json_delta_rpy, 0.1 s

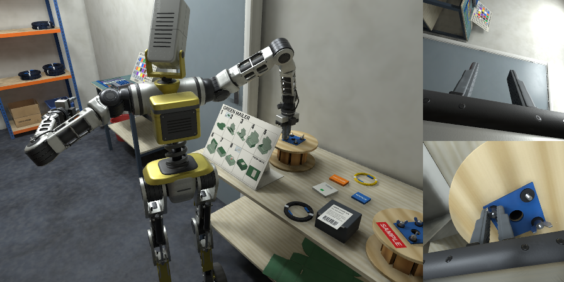R 36 -580 943, 0 0 -100, 16 -99 0, 13. L 419 394 1128, 91 -41 0, 0 0 100, 50. Base. Camera -1119 223 1620, 84 -29 -46, -34 -94 -2

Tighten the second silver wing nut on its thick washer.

{"right": {"position": {"x": 0.1, "y": -0.3, "z": -0.1}, "rotation": {"roll": 0.0, "pitch": 0.0, "yaw": -1.2}, "grip": 0.00}}
